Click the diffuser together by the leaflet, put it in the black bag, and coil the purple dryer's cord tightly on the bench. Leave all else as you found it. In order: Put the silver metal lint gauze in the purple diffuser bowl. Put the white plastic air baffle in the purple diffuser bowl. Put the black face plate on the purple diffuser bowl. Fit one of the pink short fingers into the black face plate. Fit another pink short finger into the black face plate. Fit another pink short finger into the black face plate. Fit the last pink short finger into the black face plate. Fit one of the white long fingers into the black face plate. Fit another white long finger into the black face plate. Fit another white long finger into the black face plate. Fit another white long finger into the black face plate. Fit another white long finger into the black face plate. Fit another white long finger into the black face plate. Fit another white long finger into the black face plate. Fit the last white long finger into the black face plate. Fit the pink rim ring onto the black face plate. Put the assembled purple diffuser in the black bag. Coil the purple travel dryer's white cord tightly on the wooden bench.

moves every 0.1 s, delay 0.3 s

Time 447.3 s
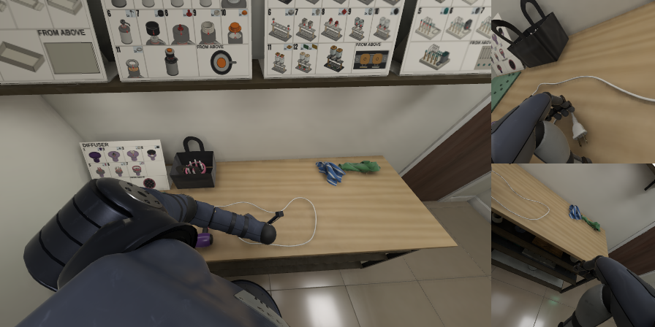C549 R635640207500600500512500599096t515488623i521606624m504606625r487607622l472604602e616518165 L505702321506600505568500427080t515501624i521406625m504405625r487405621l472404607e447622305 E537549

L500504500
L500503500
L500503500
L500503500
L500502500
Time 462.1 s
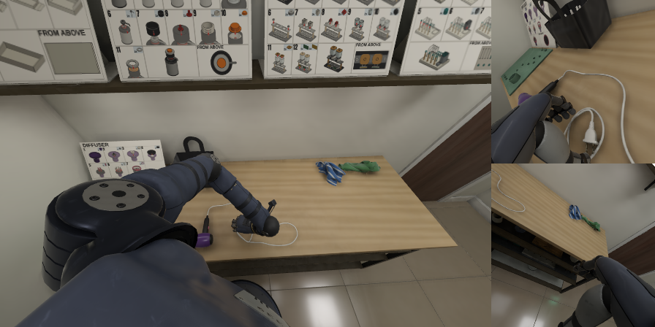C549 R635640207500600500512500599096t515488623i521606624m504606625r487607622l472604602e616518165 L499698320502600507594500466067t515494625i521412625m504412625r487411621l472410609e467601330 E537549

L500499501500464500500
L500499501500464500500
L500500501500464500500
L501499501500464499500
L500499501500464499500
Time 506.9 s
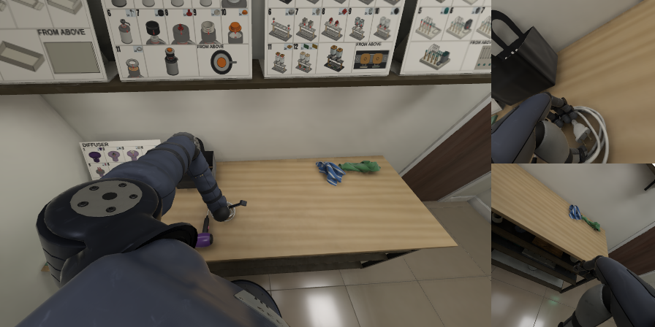C549 R635640207500600500512500599096t515488623i521606624m504606625r487607622l472604602e616517165 L471706346506600502534500406047t514484624i521422625m505422625r487422621l473420609e451586339 E537549

L500492500t501500500m499500500
L500491500i500499500m500502499
L500490500m500503499
L500489500
L500488500
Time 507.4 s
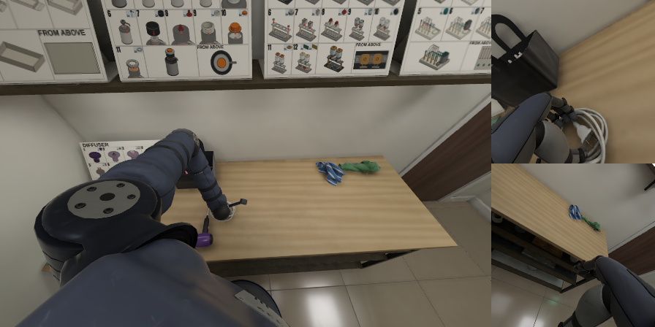C549 R635640207500600500512500599096t515488623i521606624m504606625r487607622l472604602e616518165 L471703346506600502535500406047t514484624i521424625m504420626r487422621l473420609e451584340 E537549

L500489499
L501491499
L500493500
L500495500
hold
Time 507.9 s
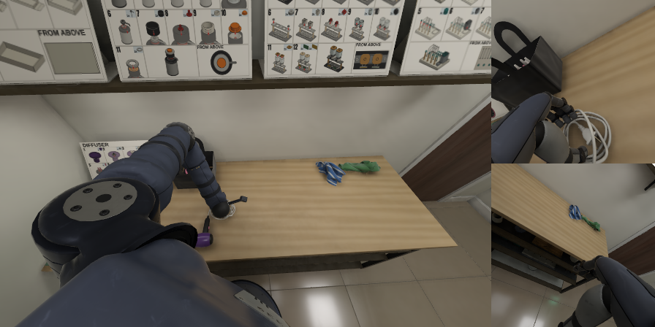C549 R635640207500600500512500599096t515488623i521606624m504606625r487607622l472604602e616518165 L471697346506600502534500406046t515484624i521423625m504423625r487422621l473420609e448579341 E537549

hold
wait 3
L499502501
L499505501
L499506500
L500505500
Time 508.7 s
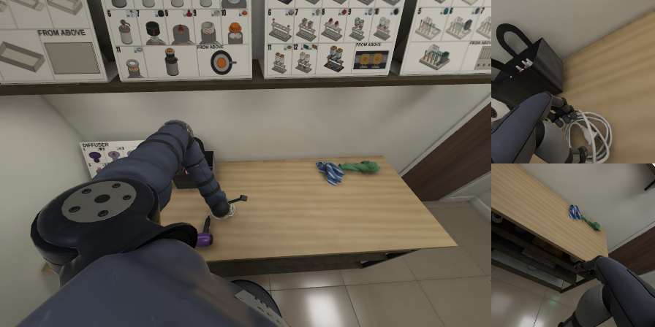C549 R635640207500600500512500599096t515488623i521606624m504606625r487607622l472604602e616518165 L471695346506600502535500406046t515484624i521423625m504423625r487422621l473420609e447578342 E537549

L500505500
L499506500
L499506500
L499506500
L500506500
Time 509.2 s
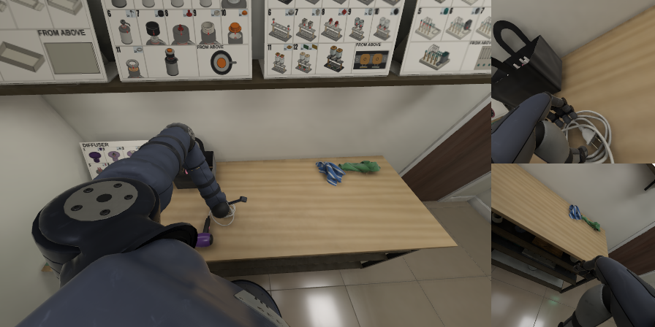C549 R635640207500600500512500599096t515488623i521606624m504606625r487607622l472604602e616518165 L471698346506600502534500406046t515484624i521423625m504423625r487422621l473420609e448580341 E537549

L500506500
L499505500
L499503501
hold
L500501500
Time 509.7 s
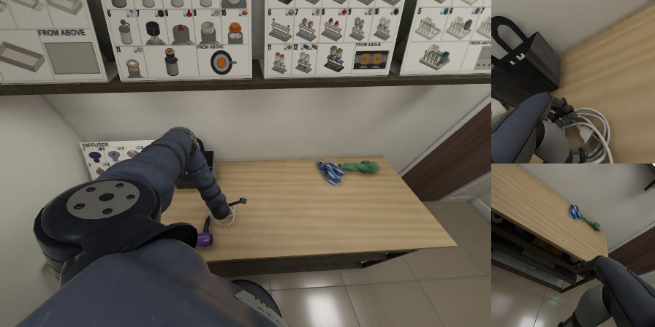C549 R635640207500600500512500599096t515488623i521606624m504606625r487607622l472604602e616518165 L471701346506600502535500406046t515484624i521423625m504423625r487422621l473420609e449582340 E537549

hold
hold
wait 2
L500499499t500495500i500504500m500505500r500505500l500506500
L500499498t500488500i500511500m500512500r500512500l500513500
L500499498t500488500i500511500m500512500r500512500l500513500
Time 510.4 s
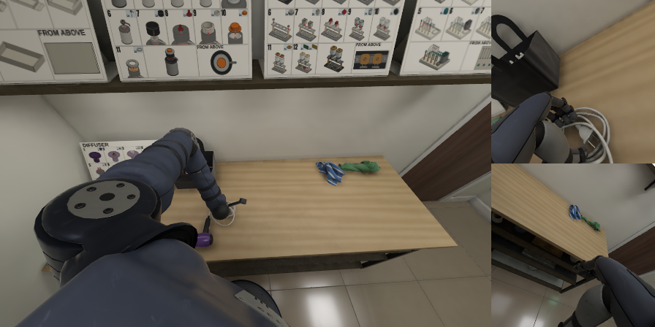C549 R635640207500600500512500599096t515488623i521606624m504606625r487607622l472604602e616518165 L471702346506600502535500406046t515484624i521423625m504423625r487422621l473420609e449583340 E537549

L501500497t500489500i500510500m500507500r500507500l500505500
L501500497t500497500i500504500m500505500r500505500l500503500
L501500497t500497500i500503500l500502500
Lt500494498i500503499m500503499r500506500l500506500
Lt500498500i500501500m500501500r500501500l500501500
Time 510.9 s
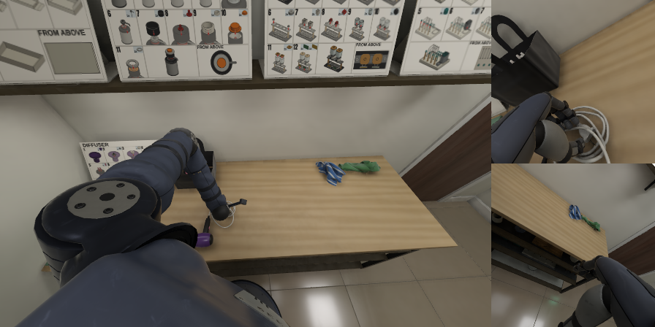C549 R635640207500600500512500599096t515488623i521606624m504606625r487607622l472604602e616518165 L471702345506600502535500406022t515472624i521434625m504434625r487434622l472433609e449583340 E537549

Lt500494498i500503499m500502499r500504500l500505500
Lt500502501i500500501m500501500r500498500l500498500
hold
hold
hold
hold
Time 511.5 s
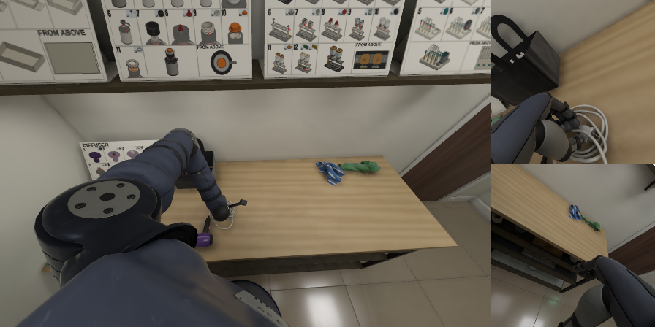C549 R635640207500600500512500599096t515488623i521606624m504606625r487607622l472604602e616518165 L471702344506600502535500406013t515466624i521439625m504438625r487439622l472437609e449584340 E537549

L500498501
L499496502
L498494502
L498493502m500499500
L499495502
L499498501
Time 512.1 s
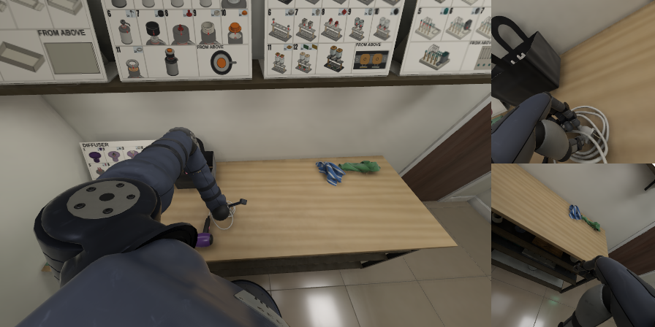C549 R635640207500600500512500599096t515488623i521606624m504606625r487607622l472604602e616518165 L471701345506600502535500406015t515468624i521438626m504438625r487437622l472435609e449583340 E537549

hold
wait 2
Lt500501500i500497500m500501500
Lt500510502i499487502m500507496r501504497l501501500
Lt500526502i497472502m501518477r502518484l504512494
L500500500500500501500t500535500i496465499m502517461r502524465l507523479
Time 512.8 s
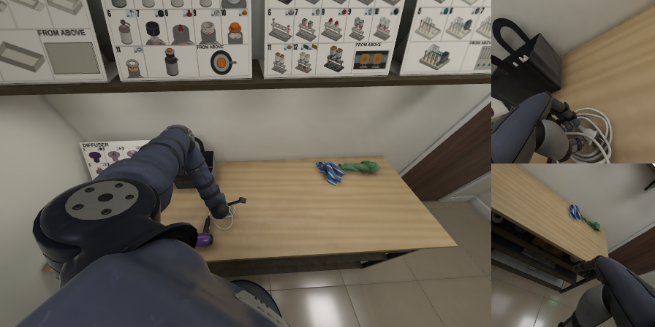C549 R635640207500600500512500599096t515488623i521606624m504606625r487607622l472604602e616518165 L470699345506600502534500406016t515469624i521438626m504437625r487437622l472435609e448581341 E537549

Lt500532497i495471496m502511461r502518456l506524461
Lt500520496i497484496m501501474r501505466l503511461
Lm500500488l501502476
Lt500504499l500500491
Lm500500498r500500498l500500498
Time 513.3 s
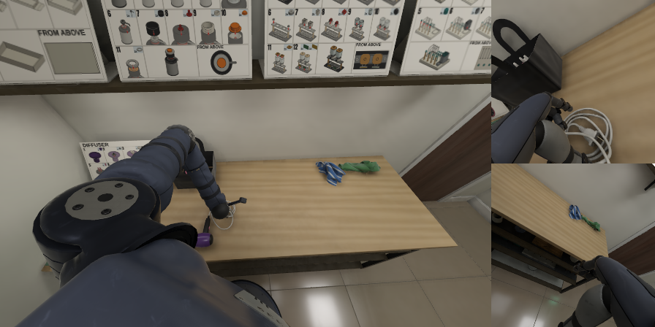C549 R635640207500600500512500599096t515488623i521606624m504606625r487607622l472604602e616518165 L470699345505600502534500406064t515506625i516398625m506457583r490463578l479461579e448581341 E537549

Lr500500498l500500498
Lt500492501i499503501r500499496l500500497
L498500500500498500500t500487501i499511501r500499497
L496500500500497500500t500485501i500512501e492501499
L495500501500496500500t500487500i500512500e488502498
L494500501500496500500t500487500i500512500e489501498
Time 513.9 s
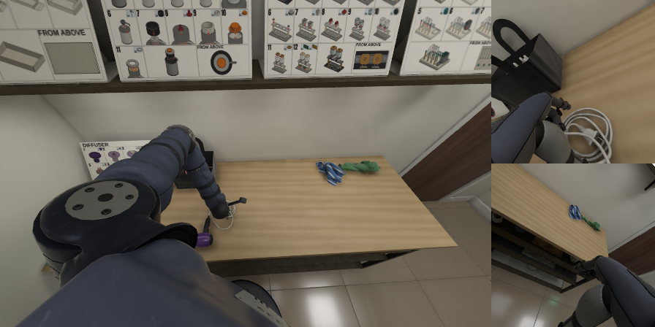C549 R635640207500600500512500599096t515488623i521606624m504606625r487607622l472604602e616518165 L470699345505600502535500406066t515508624i515397625m506457574r490460567l479461561e448581341 E537549

L494500502500497500500t500487500i500513500e491501498
L494500502500498500500t500487500i500512500e491501498
L494501501500498500500t500489500i500512500e492501498
L495502501t500491500i500512500
L496504501t500492500i500512500
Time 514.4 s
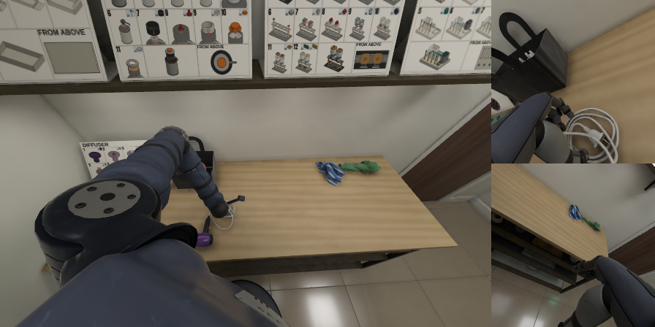C549 R635640207500600500512500599096t515488623i521606624m504606625r487607622l472604602e616517165 L468699346505600502541500409034t515486624i515419625m506457574r490460566l479461560e444582340 E537549

L497505500t500491500i500505500
L499505500t500497500i500506500
L500505500t500496500
L500506500t500496499i500506499
L500506500t500499500i500501500
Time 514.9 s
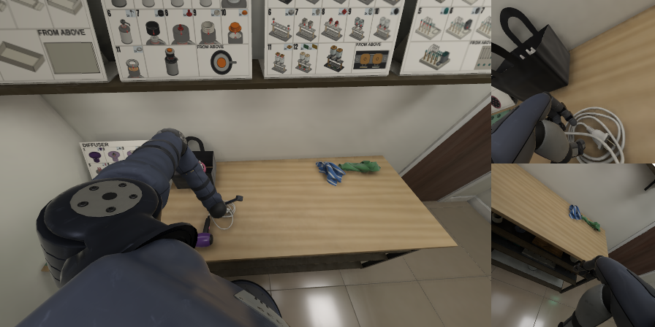C549 R635640207500600500512500599096t515488623i521606624m504606625r487607622l472604602e616518165 L465701346504600502542500409012t515472624i515433626m506457574r490460566l479461560e441583339 E537549

L500506500t501496499i501505499
L500505499t500500501i500499500
L500504499
L500503500
L500502500
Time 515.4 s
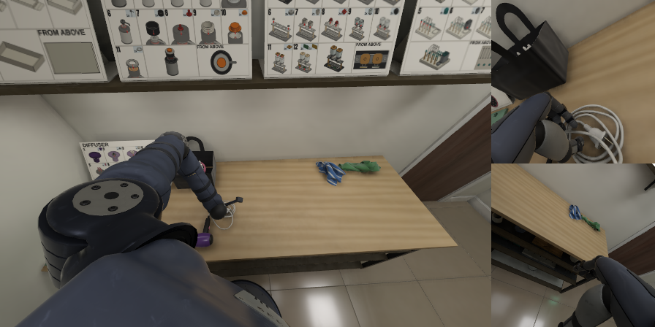C549 R635640207500600500512500599096t515488623i521606624m504606625r487607622l472604602e616518165 L465704346505600502542500409005t515468624i516440625m506457574r490460566l479461560e443585338 E537549

L500501500t500500499
hold
hold
hold
Lt500496500i500504500
L500499501
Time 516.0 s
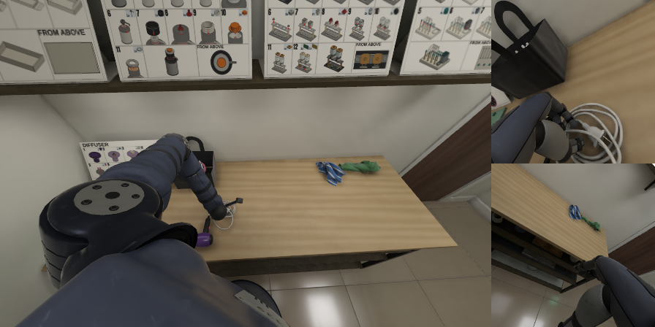C549 R635640207500600500512500599096t515488623i521606624m504606625r487607622l472604602e616518165 L465706346505600502542500409007t515469624i516438625m506456574r490460566l479461560e443587338 E537549

Li500504500
Lt500497500i501504500
Lt500497500i501504500
Lt500497500i501504500
Lt500496500i500504500
Li500504500
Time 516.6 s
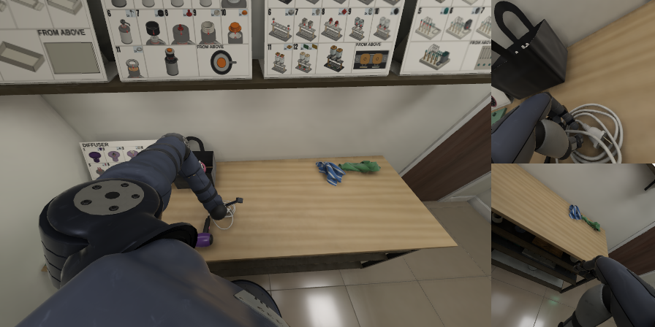C549 R635640207500600500512500599096t515488623i521606624m504606625r487607622l472604602e616518165 L465705346505600502542500409000t515464624i516443625m506457574r490460566l479461560e443586338 E537549

Lt499496500i500505499
Lt500495500i501506499
Lt500494500i501506499
Lt500493499i501507498
Lt500493498
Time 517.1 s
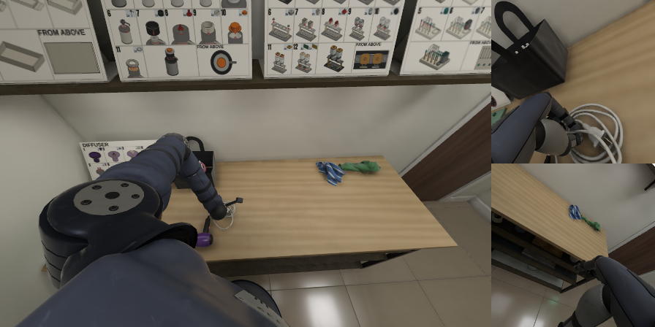C549 R635640207500600500512500599096t515488623i521606624m504606625r487607622l472604602e616518165 L465705346505600502542500409000t515462625i516446626m506457574r490460566l479461560e443586338 E537549

Lt500488496i502511497m500500497r500499498l500499498
Lt500487495i502512496r500500497l501500497
L500499501500499500500t500488496i502511496m500500497r500500497l501500497
L500497502500498500500m500500497r500500497l501499497
L500496502500496500500m500500497r500500497l501500497e494499499
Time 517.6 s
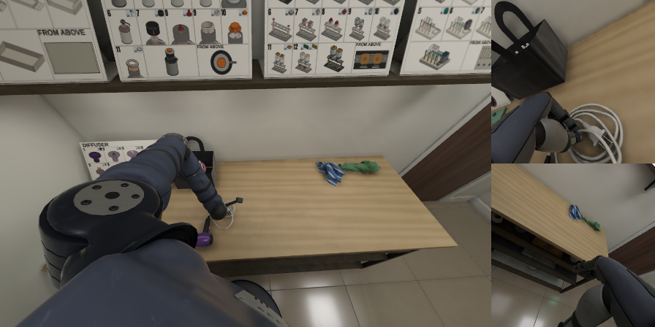C549 R635640207500600500512500599096t515488623i521606624m504606625r487607622l472604602e616518165 L465705346505600502542500409000t516460625i517448626m506456573r490460565l479461559e443586338 E537549

L500497503500494500500m500500497r500500497l500500498e491501498
L499497504500492500500m500500497r500500497l500500498e491502497
L498497505500491500500m500500497l500500498e491502497
L498498505500491500500m500500497r500499497l500499498e494502498
L499499505500491500500m500500497l500499498
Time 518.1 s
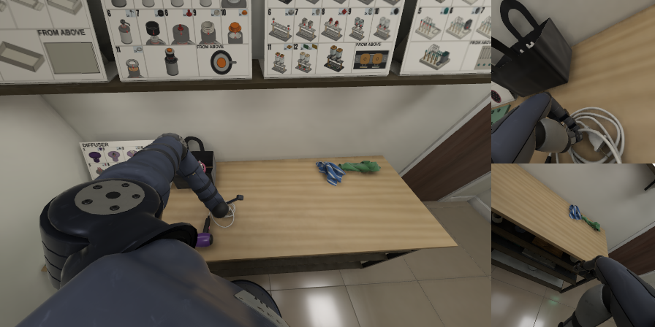C549 R635640207500600500512500599096t515488623i521606624m504606625r487607622l472604602e616517165 L465704348504600503549500413000t516460625i517448626m506456568r490460560l479461555e441586337 E537549

L498499506500491500500
L498500505500491500500m500499498r499499499l500499499
L498501505500491500500
L498501505500491500500m500499499r499498499l500499499
L497500504500491500500
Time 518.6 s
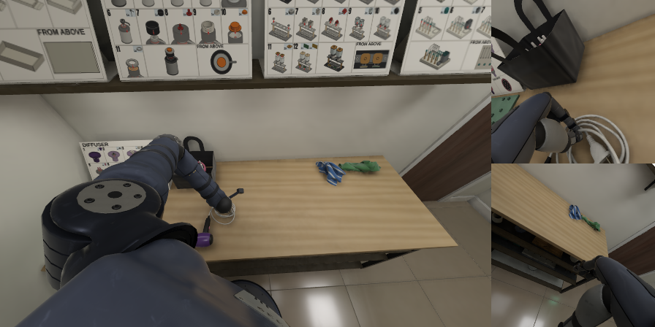C549 R635640207500600500512500599096t515488623i521606624m504606625r487607622l472604602e615517165 L464703351504600503563500422000t516460625i517448626m506456564r491459557l479459552e439587337 E537549

L497499504500491500500
L497500505500490500500
L497500504500490500500
L496500503500491500500
L495500504500491500500
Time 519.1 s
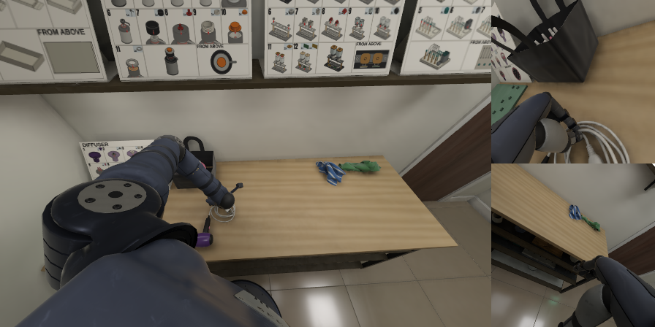C549 R635640207500600500512500599096t515488623i521606624m504606625r487607622l472604602e616517165 L463703353503600504576500435000t516460625i517448626m506455563r490457556l478458551e439587336 E537549

L495500504500491500500
L496500504500491500500
L496500503500491500500
L495500503500490500500
L495501502500490500500
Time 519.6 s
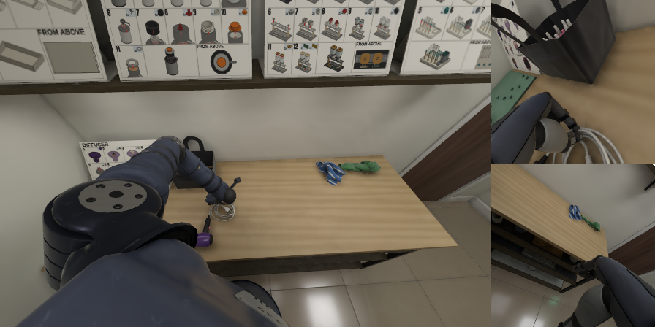C549 R635640207500600500512500599096t515488623i521606624m504606625r487607622l472604602e616517165 L461703355503600505586500449000t516460625i517448626m506455563r490457556l478458551e440588336 E537549

L495501502500491500500
L495501503500491500500
L494501503500491500500
L494502502500491500500
L495502501500492500500
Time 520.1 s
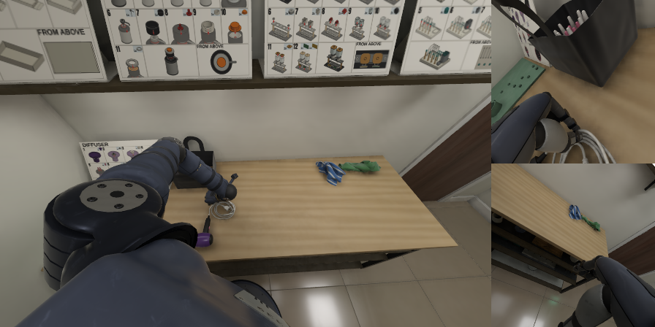C549 R635640207500600500512500599096t515488623i521606624m504606625r487607622l472604602e616517165 L458703357502600505594500465000t516460625i517448626m506455563r490457556l478458551e440589336 E537549

L496502500500493500500
L497502500500494500500
L497502500500496500500
hold
hold
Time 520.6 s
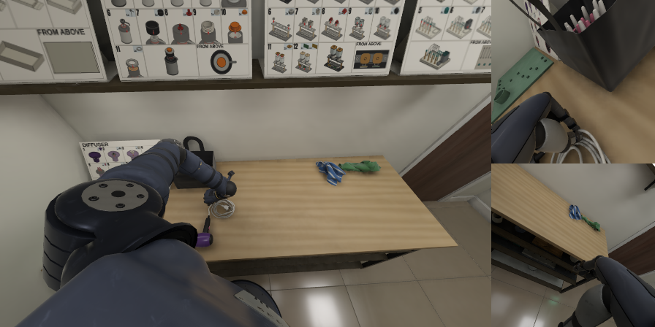C549 R635640207500600500512500599096t515488623i521606624m504606625r487607622l472604602e615517165 L455704357501600505598500480000t516460625i517448626m506455563r490457556l478458551e440590335 E537549

hold
L501498500500503500500
L502497500500506500500
L503498499500510500500
L504499498500512500500
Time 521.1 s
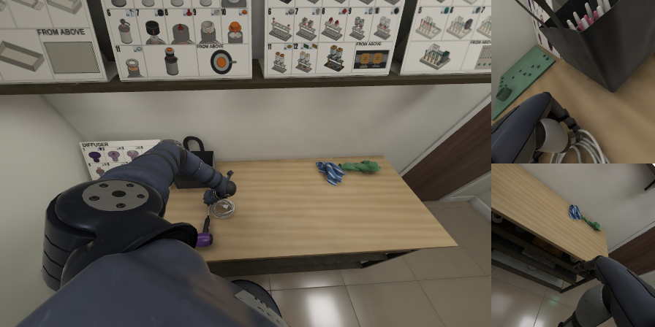C549 R635640207500600500512500599096t515488623i521606624m504606625r487607622l472604602e616517165 L455705357501600505598500482000t516460625i517448626m506455563r490457556l478458551e440590335 E537549

L505500497500513500500
L505500498500513500500
L503500498500511500500
L502499498500508500500
L501499498500505500500
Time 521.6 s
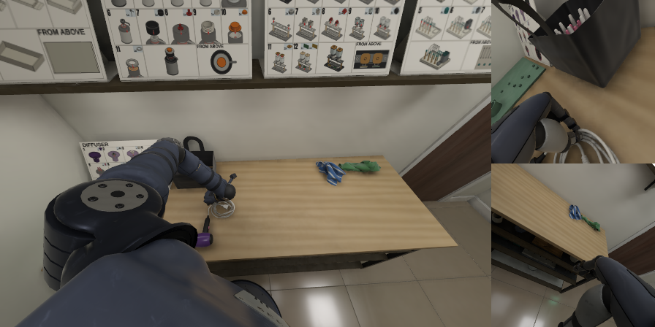C549 R635640207500600500512500599096t515488623i521606624m504606625r487607622l472604602e616517165 L457704357502600505592500462000t516460625i517448626m506455563r490457556l478458551e439589335 E537549

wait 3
Lt500491497i501509497m500500501r500500501l500500501
Lt500499498i500500499m500501505r500500503l500500503
Lt499509500i499491500m500501509r500502508l501502506
Lt499511499i498485500m500499508r500501506l501502506
Lt500511500i499488499m500500504r500501503l500501503
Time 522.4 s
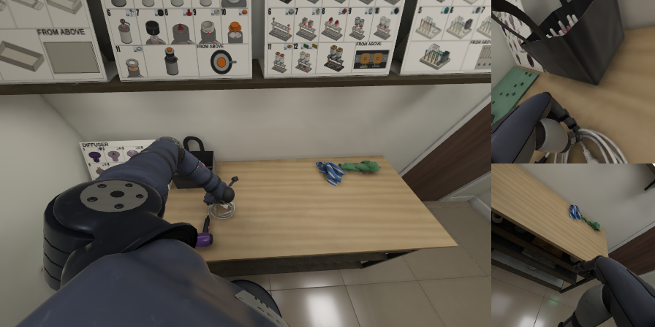C549 R635640207500600500512500599096t515488623i521606624m504606625r487607622l472604602e616517165 L458704356503600504588500452000t516460625i517448626m506455563r490457556l478458551e438588336 E537549

Lt500506500i499494500m500500502r500500502l500500502
Lt500502500r500500502l500500502
Lm500500502
Li500501500r500500502
Lm500500501r500501501l501501501
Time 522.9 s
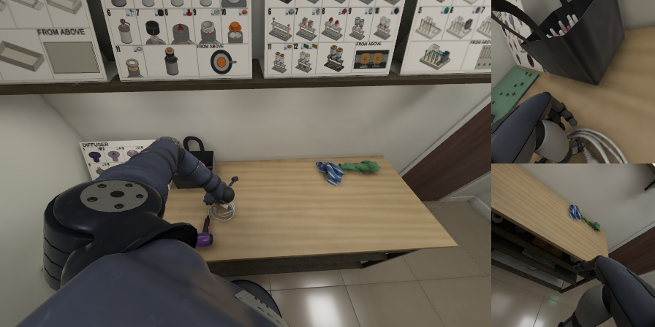C549 R635640207500600500512500599096t515488623i521606624m504606625r487607622l472604602e616517165 L458704356503600504588500452012t515472624i515434625m506456572r490459563l478460557e438588336 E537549

hold
hold
L500498500
L500497500
L500497500
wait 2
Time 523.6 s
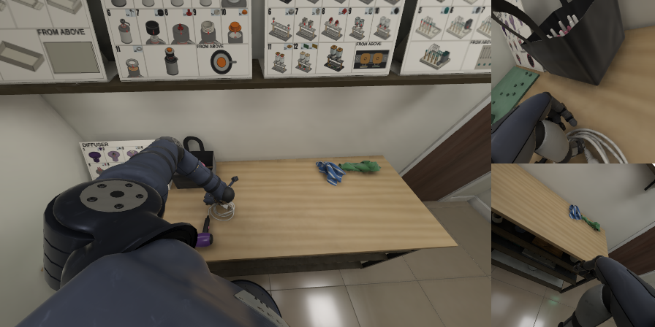C549 R635640207500600500512500599096t515488623i521606624m504606625r487607622l472604602e616517165 L458703356503600504588500452012t515472624i515435626m506456574r490460566l479461560e438588336 E537549

hold
hold
L499498500
L499495500
L500492500
L501490499
